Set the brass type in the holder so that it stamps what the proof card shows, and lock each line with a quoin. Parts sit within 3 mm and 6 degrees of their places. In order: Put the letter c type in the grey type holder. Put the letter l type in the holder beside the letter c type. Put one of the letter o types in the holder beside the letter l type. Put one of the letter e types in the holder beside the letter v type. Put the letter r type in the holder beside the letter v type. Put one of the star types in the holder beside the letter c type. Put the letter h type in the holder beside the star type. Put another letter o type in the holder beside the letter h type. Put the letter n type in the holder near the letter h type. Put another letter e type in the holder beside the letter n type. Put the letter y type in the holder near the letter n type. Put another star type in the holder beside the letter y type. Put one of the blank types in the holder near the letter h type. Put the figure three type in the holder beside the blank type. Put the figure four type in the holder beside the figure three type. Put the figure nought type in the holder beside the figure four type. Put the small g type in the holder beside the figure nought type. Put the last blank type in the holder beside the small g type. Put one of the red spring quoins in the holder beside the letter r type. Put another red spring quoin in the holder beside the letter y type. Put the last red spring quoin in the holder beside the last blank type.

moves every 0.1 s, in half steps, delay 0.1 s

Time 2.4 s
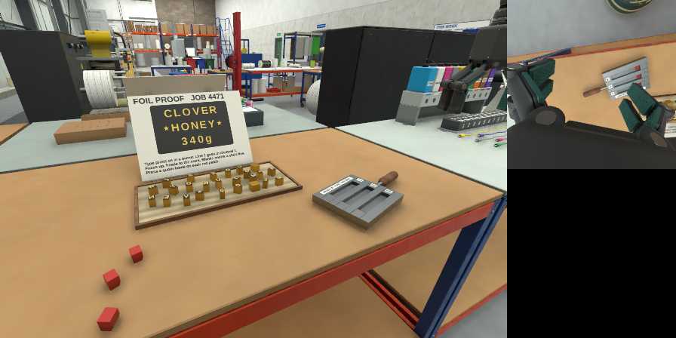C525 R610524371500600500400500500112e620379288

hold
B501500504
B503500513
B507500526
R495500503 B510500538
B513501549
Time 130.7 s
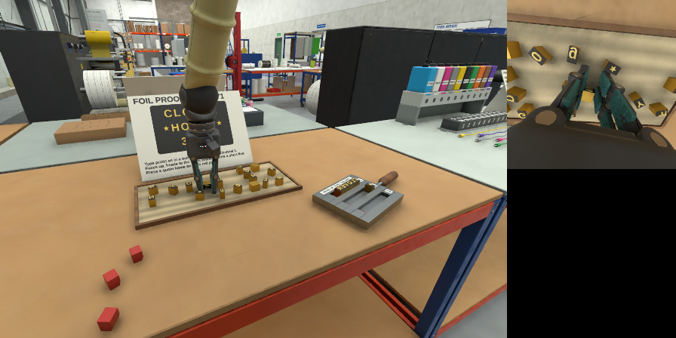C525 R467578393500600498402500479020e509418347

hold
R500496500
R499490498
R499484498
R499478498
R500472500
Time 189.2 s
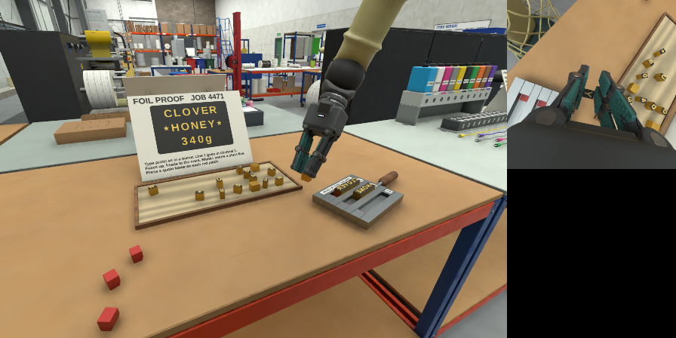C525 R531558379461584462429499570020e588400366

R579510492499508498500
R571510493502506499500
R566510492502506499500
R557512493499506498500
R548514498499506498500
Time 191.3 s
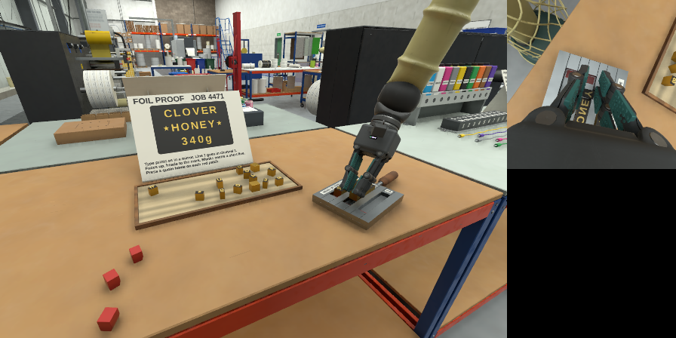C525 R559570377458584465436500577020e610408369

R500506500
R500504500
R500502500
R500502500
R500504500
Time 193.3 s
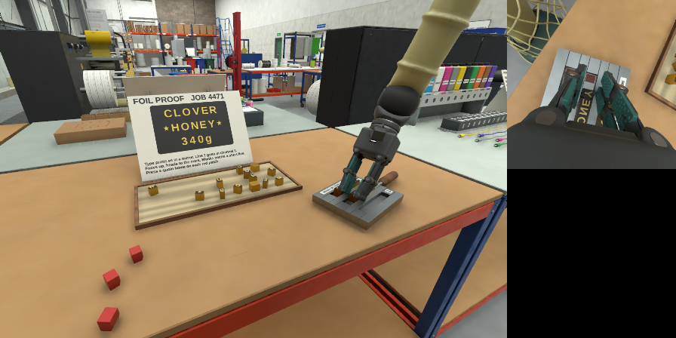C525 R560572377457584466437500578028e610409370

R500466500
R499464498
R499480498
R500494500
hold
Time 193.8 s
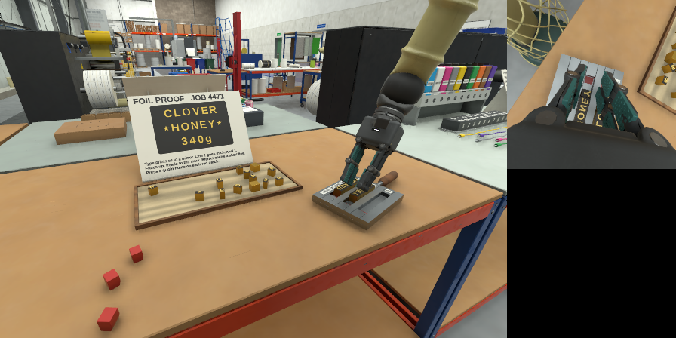C525 R560565377457584466437500578028e609404366

hold
R479494498500494500500
R456486497500488500500
R440484499502484499500
R433484499502482499500
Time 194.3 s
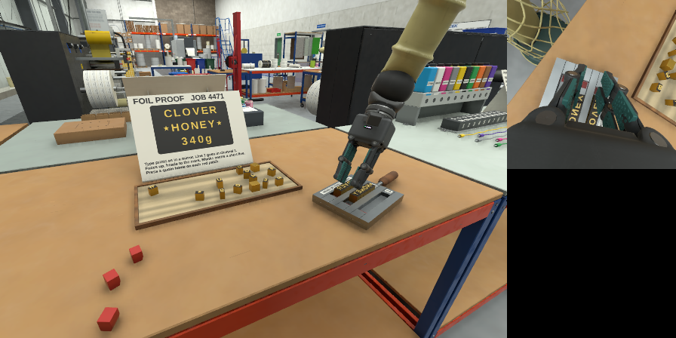C525 R552563377460584463431500573028e602402366

R426484500500480500500
R420486499498478501500
R414488501500478500500
R408488503501476502500
R402490504501476502500
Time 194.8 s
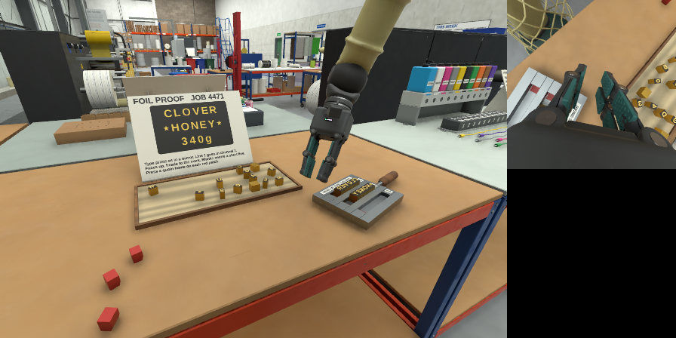C525 R529560377469584456418500557028e580401366

R400492506500476500500
R401496503498474501500
R404498503500474503500
R405500505501474502500
R405502505500474500500
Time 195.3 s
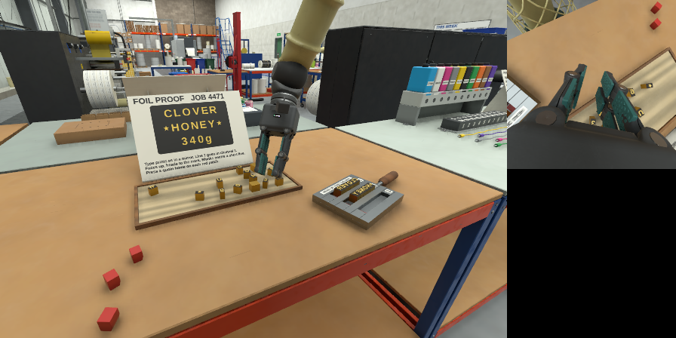C525 R503559379481584449406500534028e556406366

R405506502500476500500
R408508503501476502500
R415508502501478502500
R421510503501480502500
R428512503500480500500
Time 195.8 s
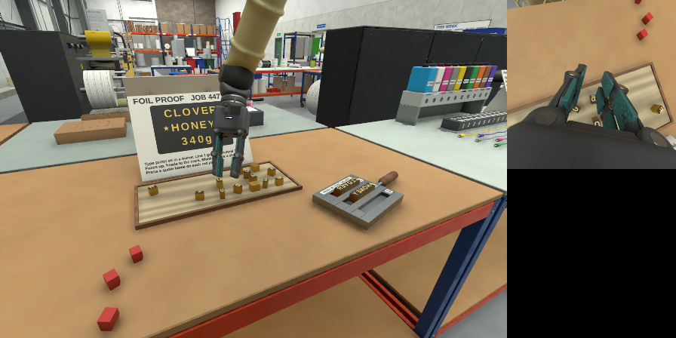C525 R478561379493584446401500513028e535415364

R434512504500482500500
R442514502501484502500
R451514501501488502500
R472512498500494500500
R490512500500498500500
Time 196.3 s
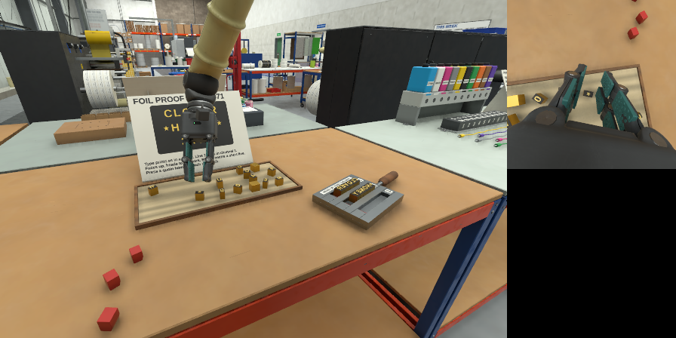C525 R464565380501584446400501499028e523423363

R500510500
R500506500
hold
hold
hold
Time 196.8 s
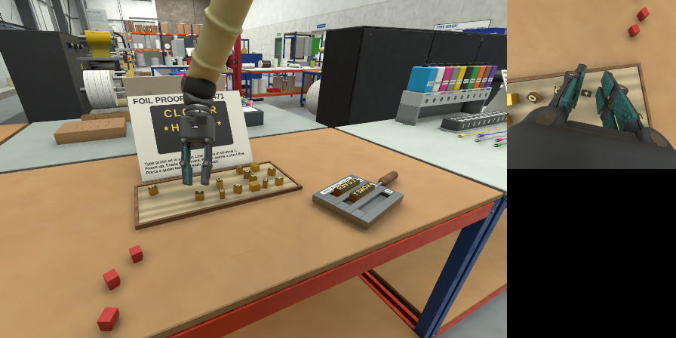C525 R464566380501584446400500499028e523424363

hold
R502508499500498500500
R502516499
R500524500500498500500
R500526500
R499524498
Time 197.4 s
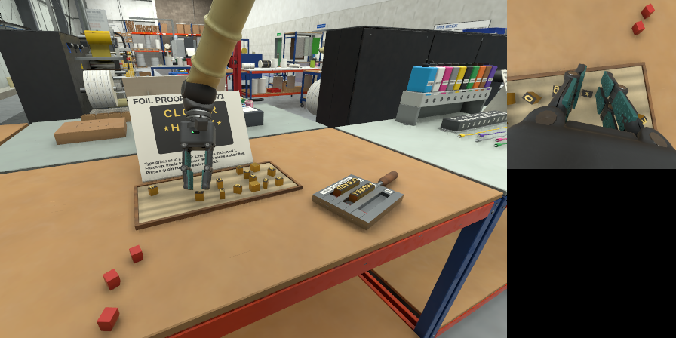C525 R464571380502584446400500497028e521428365

R499518498
R502510499
R502504499
hold
hold
hold
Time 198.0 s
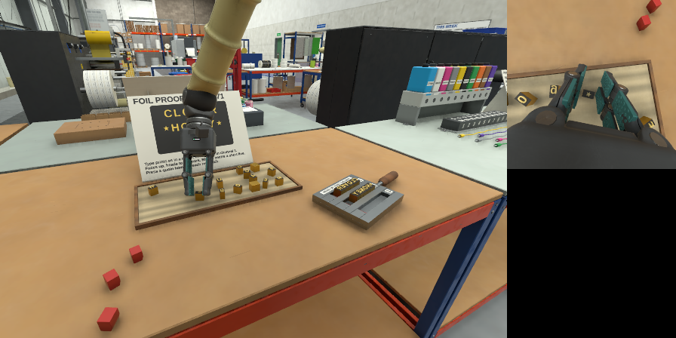C525 R464574380501584446400500497028e521430366

R500500500500500500488
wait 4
R500498500500500500495
hold
hold
R499500498
R499498498
R500492500
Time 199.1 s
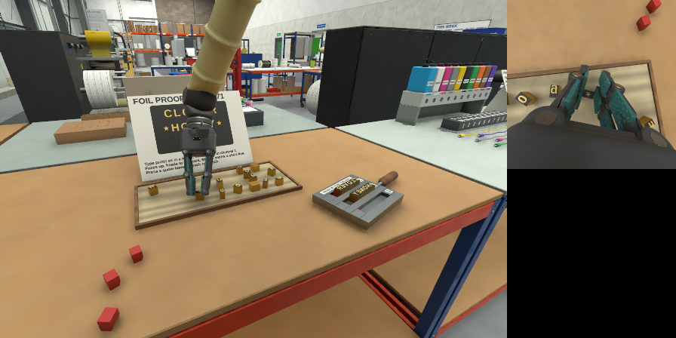C525 R464574380502584446400500497020e521430365

R500482500
R500474500
R500468500
R499462498
R510464497500504500500
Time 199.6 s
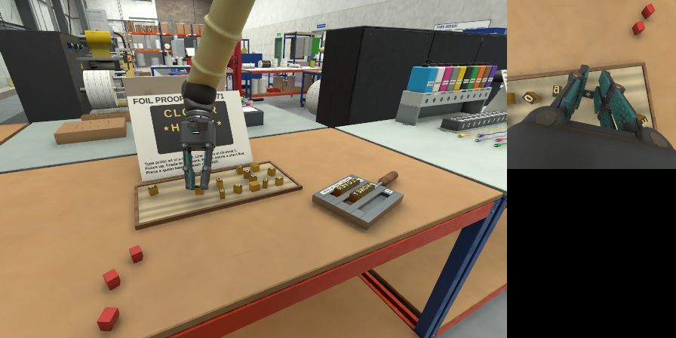C525 R464568380501584446400500498020e523424363

R532472497500510500500
R554478496500514500500
R566482496500518500500
R574484493500522500500
R581482493498524501500
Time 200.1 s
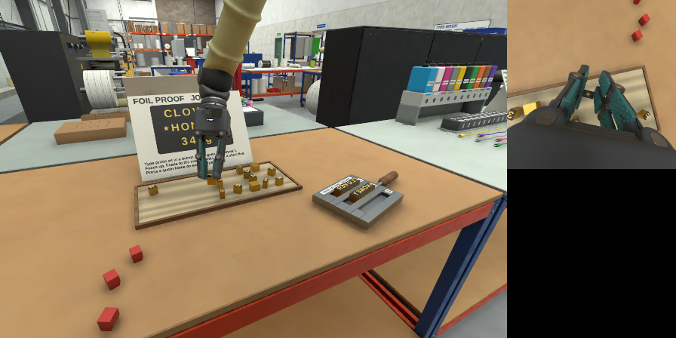C525 R476561379494584447401500510020e536414364

R589482493500524500500
R594484493499526498500
R599488493499528498500
R602492495499528498500
R604496496500528500500
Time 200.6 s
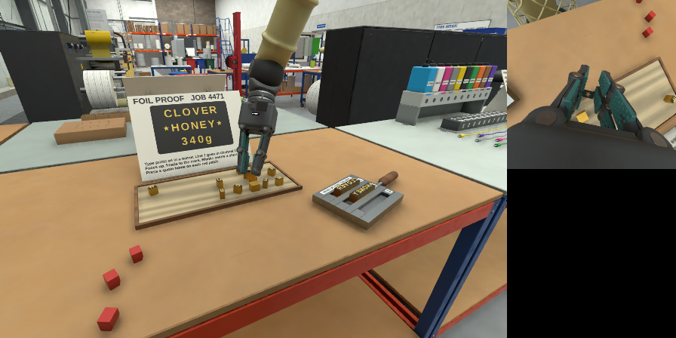C525 R499558377482584449405499532020e554405365

R604500494500528500500
R605504491499528498500
R602506490499528498500
R596508492499526498500
R590510494502526499500
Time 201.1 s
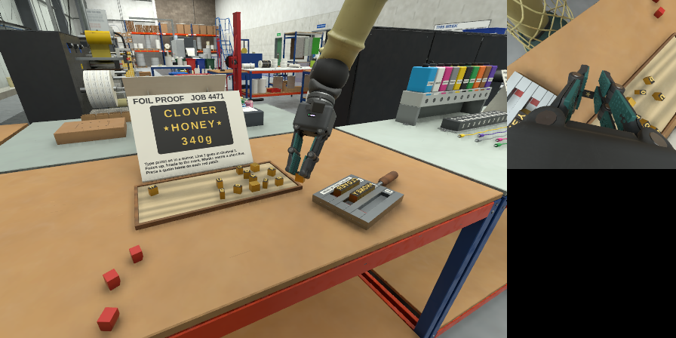C525 R528558376468584455418499557020e581400366

R585510495502524499500
R580510494499522498500
R570512494499518498500
R559516497500516497500
R540518498502512499500
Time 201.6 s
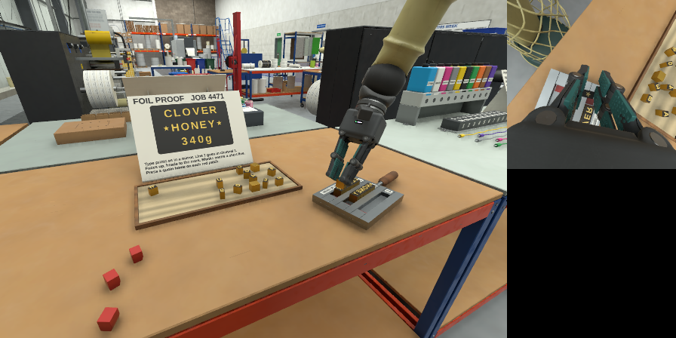C525 R550561374459584463433499574020e603400364

R516522498
R500522500
R497518500499500498500
R497510500
hold
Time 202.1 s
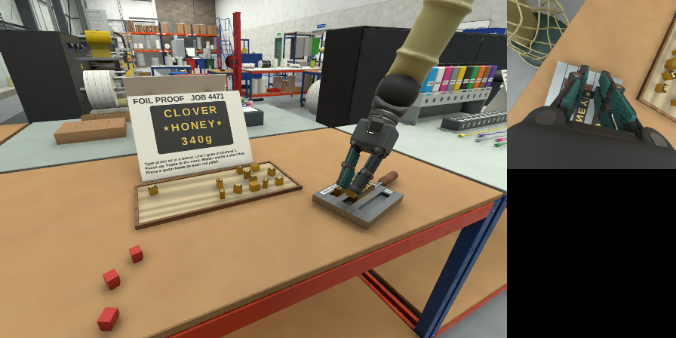C525 R556567374458584466437500577020e608404367

hold
hold
R500500500
R502502499
R504506499
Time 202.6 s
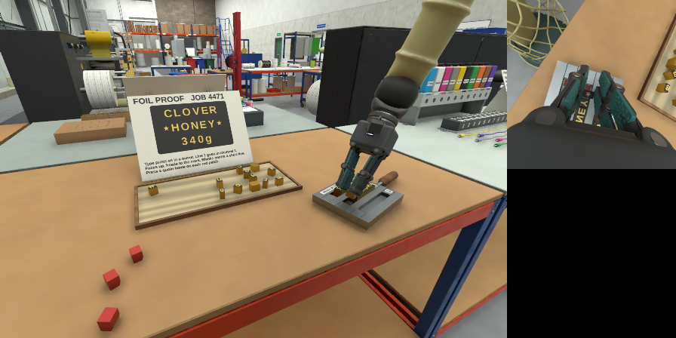C525 R556567374458584466437500577020e608405367

R504510499
R503510500
R500508500
R499506498
R498504497
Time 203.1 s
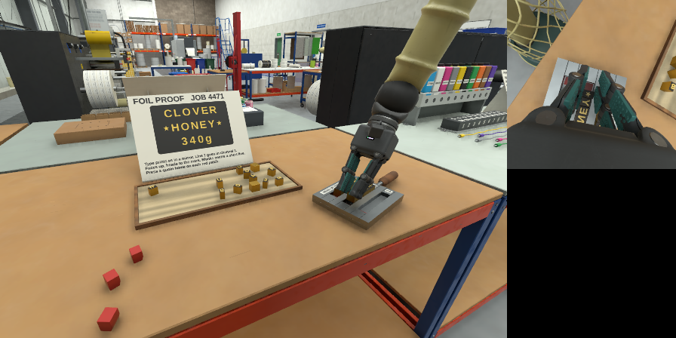C525 R556570374458584466437500577020e609407369

R499504498
R502506499
R503508500
hold
R502502499
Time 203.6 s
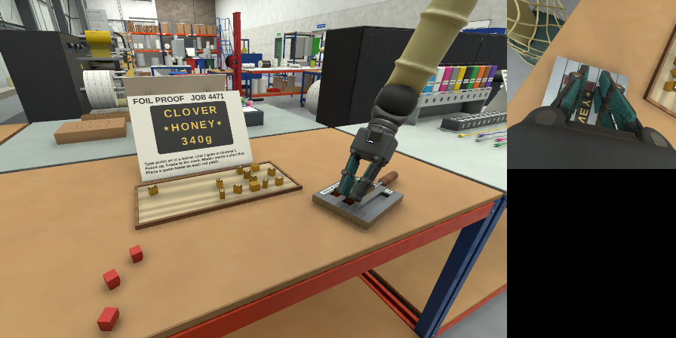C525 R557572374458584466437500577020e610409370

R500502500
hold
hold
hold
R499500498500500500515
R499500498500500500508
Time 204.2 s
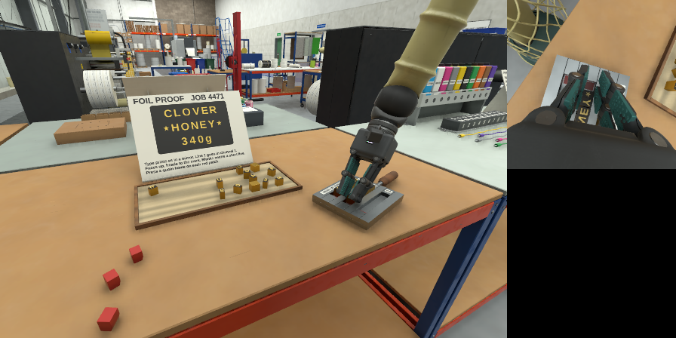C525 R557572375458584466437500577020e609409371

hold
hold
R500496500
R500490500
R499482498
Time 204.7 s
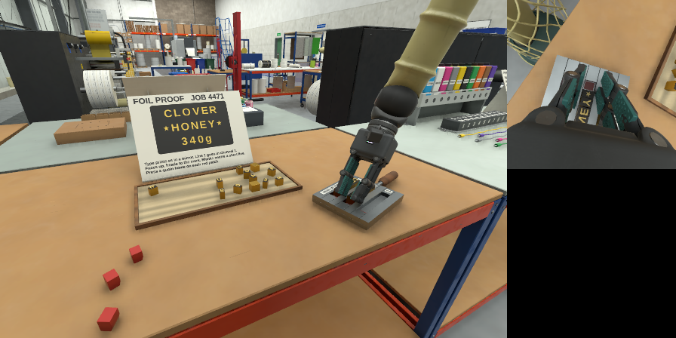C525 R557572375458584466437500577028e609408370

R499468498
R499466498
R499480498
hold
R500500500
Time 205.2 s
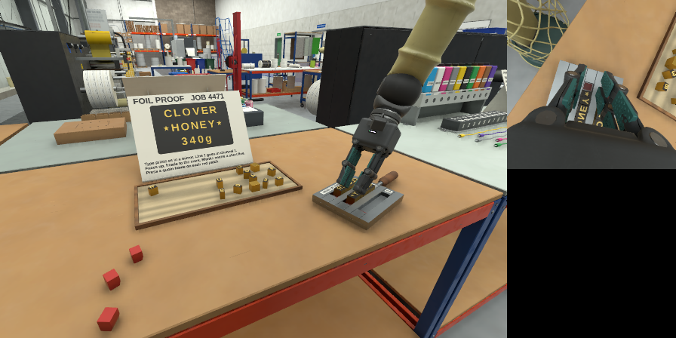C525 R557566374458584466437500577028e608404366

hold
R491494501
R470484510500504500500
R446478517500506500500
R428476520500508500500
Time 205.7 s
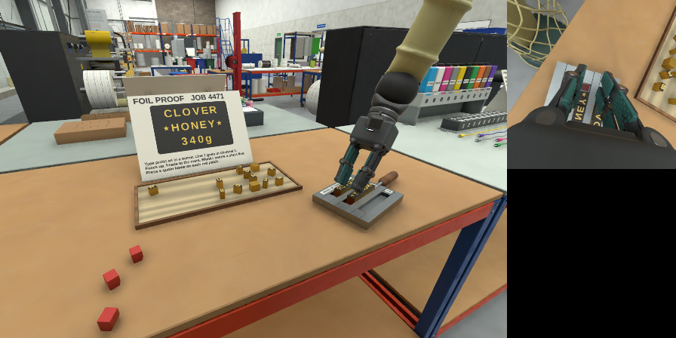C525 R553564376457584466438500579028e605402365

R419478522500510500500
R414480525501512502500
R410486529501514502500
R404492531500514500500
R400498533500514500500
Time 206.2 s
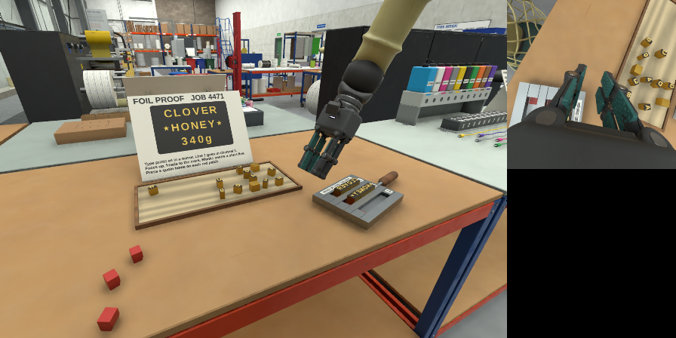C525 R530559383454584471447500585028e590401366

R401504530501512502500
R407508528501512502500
R412514529501512502500
R420518526501512502500
R432522522501510502500
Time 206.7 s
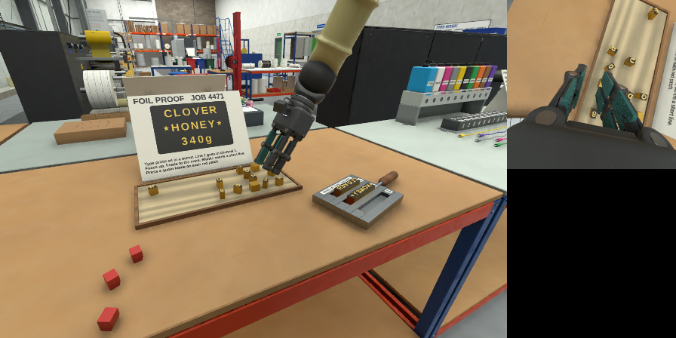C525 R504561391452584476456500590028e574407370

R451520518501508502500
R478516511
R497512502
R500508500
R500506500
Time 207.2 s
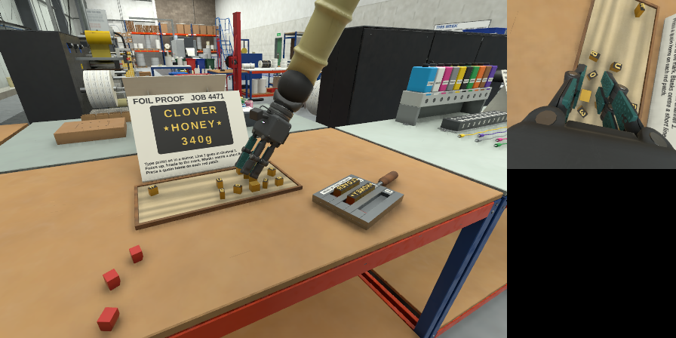C525 R495566394450584478460500592028e570411373

hold
hold
hold
R506506501500498500500
R508516501500496500500
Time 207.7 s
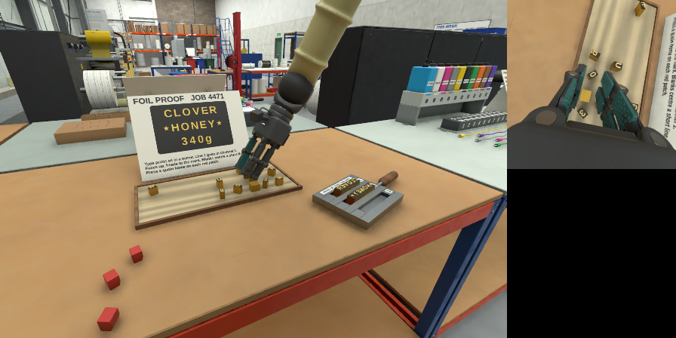C525 R496567394450584478460500591028e571412374

R506524501
R503526500
R500522500
R500518500
R500510500
